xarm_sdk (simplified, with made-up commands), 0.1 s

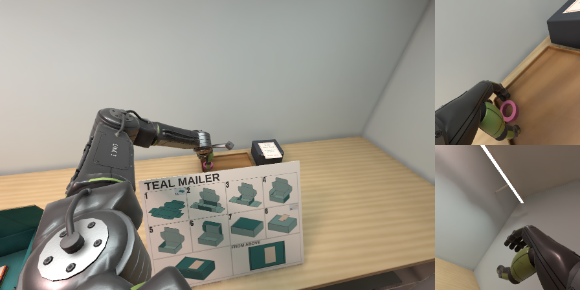R 398 -338 1238, 69 58 -43, 33 27 90, 44, tips 14 17 124, 21 77 125, 4 77 125, -12 77 122, -27 80 109. L 486 591 870, 0 0 -100, -66 -75 0, 62, tips 15 -8 125, 23 -86 126, 6 -85 125, -10 -40 66, -21 -39 59. Base. Head 49 36. Camera 79 66 1454, 54 61 -58, 75 -66 0
right.set_servo_cartesian([397.8, -338.2, 1238.1, 115.3, -0.1, 129.9])
right.set_gripper_position(393)
right.move_thumb(14.5, 17.3, 124.2)
right.move_index(21.2, 76.6, 125.1)
right.move_middle(3.7, 76.9, 125.0)
right.move_ring(-12.5, 77.2, 121.9)
right.move_little(-27.0, 79.6, 109.4)
left.set_servo_cartesian([485.5, 590.8, 870.1, 179.9, 0.0, -41.5])
left.set_gripper_position(551)
left.move_thumb(15.0, -8.3, 124.6)
left.move_index(23.5, -85.6, 125.6)
left.move_middle(6.1, -85.4, 125.1)
left.move_ring(-9.9, -40.3, 65.8)
left.move_little(-21.5, -39.1, 59.4)
base.move(0.0, 0.0, 0.0)
head.move(48.7, 35.5)

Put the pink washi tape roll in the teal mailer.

right.set_servo_cartesian([397.7, -338.0, 1238.2, 115.2, -0.1, 129.9])
right.set_gripper_position(397)
right.move_thumb(14.6, 17.8, 124.2)
right.move_index(21.1, 76.5, 125.1)
right.move_middle(3.8, 76.5, 124.9)
right.move_little(-27.1, 79.1, 109.4)
left.set_servo_cartesian([485.7, 590.3, 869.9, 179.9, 0.0, -41.5])
left.set_gripper_position(536)
left.move_thumb(15.1, -10.6, 124.6)
left.move_index(23.5, -83.6, 125.7)
left.move_middle(6.1, -82.9, 125.1)
left.move_ring(-9.9, -40.3, 65.9)
left.move_little(-21.3, -39.1, 59.4)
